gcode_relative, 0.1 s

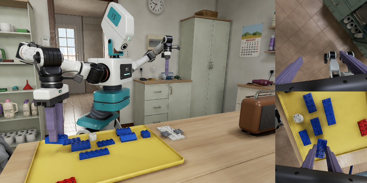R 145 -630 65, 0 0 -100, 28 -96 0, 30. L 368 300 218, 0 -1 -100, 15 -99 1, 128. Base. Camera 570 -1047 315, -31 93 -18, 95 31 1

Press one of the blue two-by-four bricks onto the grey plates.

T1 G91 G1 X9.1 Y7.4 Z8.3 A-0.1 B0.0 C-2.3 S20.5
